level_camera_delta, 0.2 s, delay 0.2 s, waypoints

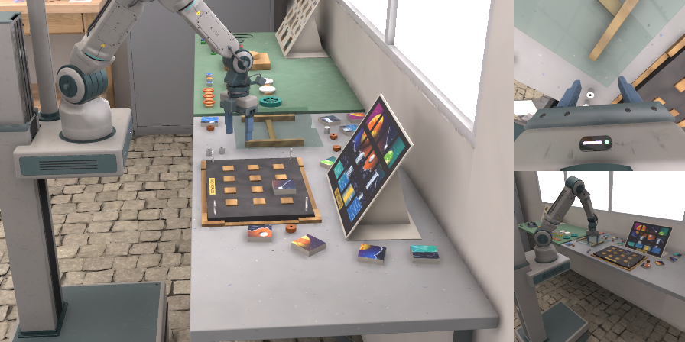R -53 763 1952, 0 100 -1, 72 -1 -69, 70. Base. Camera 822, 0 41 91, 100 0 0

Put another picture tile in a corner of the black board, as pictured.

R450500610500537500500 B500500500
